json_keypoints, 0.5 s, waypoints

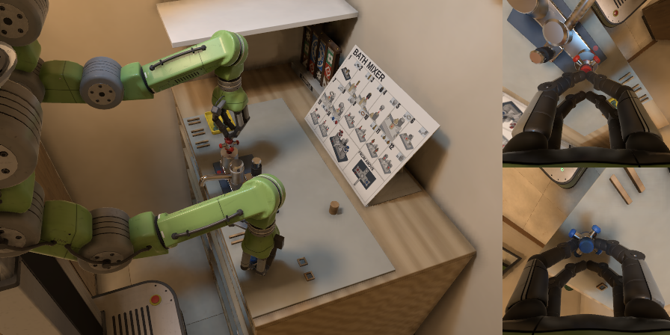R 460 -218 46, 0 0 -100, 71 71 0, 19, tips 18 -17 146, 18 18 146, -18 6 142, -18 -5 142. L 501 142 165, -1 0 -100, -72 70 0, 0, tips 18 6 147, 18 -8 147, -18 -7 147, -18 7 148. Base. Camera 280 -682 896, 22 66 -72, 95 -32 0
{"right": {"points": [460.2, -217.7, 166.1, 446.5, -231.8, 46.1, 474.2, -204.1, 46.1], "thumb": [18.3, -17.0, 146.0], "index": [18.4, 18.2, 146.0], "middle": [-18.4, 5.9, 141.8], "ring": [-18.4, -5.4, 141.9]}, "left": {"points": [501.5, 142.2, 284.6, 493.6, 149.1, 164.6, 507.9, 135.2, 164.6], "thumb": [18.2, 6.1, 146.9], "index": [18.4, -7.7, 147.3], "middle": [-18.4, -7.0, 147.4], "ring": [-18.4, 6.6, 147.6]}, "base": [0.0, 0.0, 0.000]}

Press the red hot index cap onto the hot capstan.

{"right": {"points": [468.5, -176.2, 236.6, 459.7, -185.1, 116.6, 477.2, -167.7, 116.5], "thumb": [18.4, -0.2, 139.1], "index": [18.4, -6.7, 135.0], "middle": [-18.4, -4.4, 137.0], "ring": [-18.4, 4.8, 137.1]}, "left": {"points": [500.6, 142.0, 263.2, 492.8, 148.9, 143.3, 507.1, 135.0, 143.2], "thumb": [18.2, -29.4, 120.0], "index": [18.4, 40.4, 105.2], "middle": [-18.4, 41.5, 104.5], "ring": [-18.4, -42.2, 103.8]}, "base": [0.0, 0.1, 0.000]}
